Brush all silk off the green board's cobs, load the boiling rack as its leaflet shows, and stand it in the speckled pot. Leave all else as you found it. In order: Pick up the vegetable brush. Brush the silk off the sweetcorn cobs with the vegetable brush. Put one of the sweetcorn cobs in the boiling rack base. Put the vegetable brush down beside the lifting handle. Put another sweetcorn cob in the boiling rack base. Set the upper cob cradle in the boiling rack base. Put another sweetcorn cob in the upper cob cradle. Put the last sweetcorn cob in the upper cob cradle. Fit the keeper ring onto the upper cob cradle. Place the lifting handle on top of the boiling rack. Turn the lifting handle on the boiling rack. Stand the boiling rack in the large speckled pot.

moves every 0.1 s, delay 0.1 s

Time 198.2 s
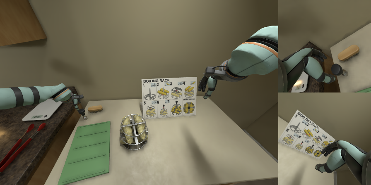C537 R566556327500600500525500597036t513515605i520563605m505564605e621518259 L399612363502600499543498410055t512495604i520426605m505427605e383537277

R500499500
hold
hold
hold
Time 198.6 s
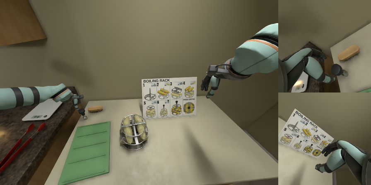C537 R568556327500600499526500597036t513515605i520563605m505564605e622518259 L399613363502600499543499410055t512495604i520426605m505427605e384538277

R500498497 L499498498
L499498498
hold
R500498499
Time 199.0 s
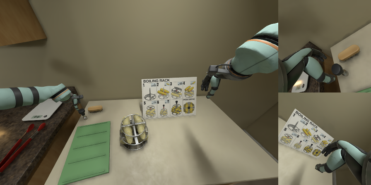C537 R567556326501600500526500597036t513515605i520563605m505564605e622518259 L399612363502600499543499410055t512495604i520426605m505427605e383537277

hold
hold
L501505499
L502514500
L501518501
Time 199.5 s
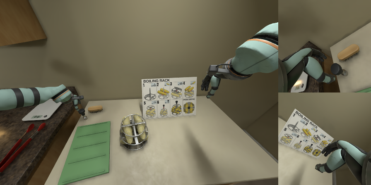C537 R567555326501600499526500597036t513515605i520563605m505564605e622518259 L399615363502600499543499410055t512495604i520426605m505427605e383538277

L500519500
L501518500
L502515499
L501509499
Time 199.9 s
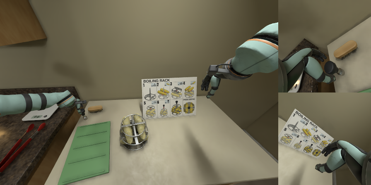C537 R567555326501600499526500597036t513515605i520563605m505564605e622518259 L400623363502600499543498410055t512495604i520426605m505427605e385543279

hold
hold
Lt500498500i500501500m500501500
Lt500494500i500505500m500505500
hold
